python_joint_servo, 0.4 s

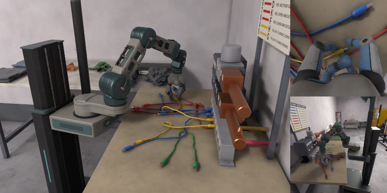R joints 3 -65 35 89 -7 55 18, 409 394 23, -5 5 -100, 64 77 0, 26, tips 0 -23 158, 45 0 157, 0 22 158, 23 0 98. Torso joints 556. Base. Camera 758 -962 601, -35 86 -38, 93 36 -2
arm.servo_j([0.055, -1.141, 0.608, 1.550, -0.114, 0.963, 0.309])
arm.gripper.move(0.026)
arm.move_thumb(0.000, -0.023, 0.158)
arm.move_index(0.045, 0.000, 0.157)
arm.move_middle(0.000, 0.022, 0.158)
arm.move_ring(0.023, 0.000, 0.098)
torso.move(0.556)
base.move(0.000, 0.000, 0.000)

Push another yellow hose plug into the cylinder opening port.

arm.servo_j([0.067, -1.142, 0.541, 1.565, -0.123, 1.014, 0.335])
arm.move_index(0.046, 0.000, 0.157)
arm.move_ring(0.023, 0.000, 0.099)
